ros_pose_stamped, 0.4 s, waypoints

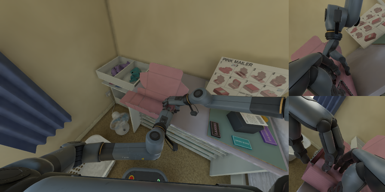R 497 -145 825, 4 8 -100, 42 90 9, 45, tips 16 17 124, 26 77 125, 6 79 125, -15 75 121. L 431 -124 843, 53 -22 -82, -75 33 -57, 34, tips 16 -21 124, 26 -72 125, 6 -72 124, -15 -72 121. Base. Head 3 48. Camera 129 4 1362, 67 4 -74, 5 -100 0
right_pose: {position: {x: 0.4969, y: -0.1445, z: 0.8247}, orientation: {x: 0.216, y: 0.975, z: 0.045, w: 0.012}}
right_gripper: {position: 0.0445}
right_thumb: {thumb_x: 0.0163, thumb_y: 0.0172, thumb_z: 0.1235}
right_index: {index_x: 0.0263, index_y: 0.0773, index_z: 0.1250}
right_middle: {middle_x: 0.0056, middle_y: 0.0792, middle_z: 0.1248}
right_ring: {ring_x: -0.0151, ring_y: 0.0754, ring_z: 0.1206}
left_pose: {position: {x: 0.4307, y: -0.1244, z: 0.8426}, orientation: {x: -0.524, y: 0.797, z: -0.250, w: 0.167}}
left_gripper: {position: 0.0345}
left_thumb: {thumb_x: 0.0164, thumb_y: -0.0208, thumb_z: 0.1239}
left_index: {index_x: 0.0258, index_y: -0.0718, index_z: 0.1247}
left_middle: {middle_x: 0.0056, middle_y: -0.0718, middle_z: 0.1243}
left_ring: {ring_x: -0.0148, ring_y: -0.0722, ring_z: 0.1210}
base: {forward: 0.0000, left: 0.0000, turn_left: 0.000}
head: {pan: 0.052, tilt: 0.839}

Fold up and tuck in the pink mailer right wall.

right_pose: {position: {x: 0.4970, y: -0.1446, z: 0.8245}, orientation: {x: 0.216, y: 0.975, z: 0.044, w: 0.011}}
right_gripper: {position: 0.0424}
right_thumb: {thumb_x: 0.0166, thumb_y: 0.0189, thumb_z: 0.1234}
right_index: {index_x: 0.0263, index_y: 0.0764, index_z: 0.1249}
right_middle: {middle_x: 0.0056, middle_y: 0.0789, middle_z: 0.1247}
right_ring: {ring_x: -0.0151, ring_y: 0.0755, ring_z: 0.1205}
left_pose: {position: {x: 0.4315, y: -0.1259, z: 0.8384}, orientation: {x: -0.525, y: 0.796, z: -0.250, w: 0.167}}
left_gripper: {position: 0.0344}
left_thumb: {thumb_x: 0.0165, thumb_y: -0.0210, thumb_z: 0.1240}
left_index: {index_x: 0.0259, index_y: -0.0713, index_z: 0.1244}
left_middle: {middle_x: 0.0056, middle_y: -0.0719, middle_z: 0.1243}
left_ring: {ring_x: -0.0147, ring_y: -0.0723, ring_z: 0.1209}
head: {pan: 0.055, tilt: 0.838}
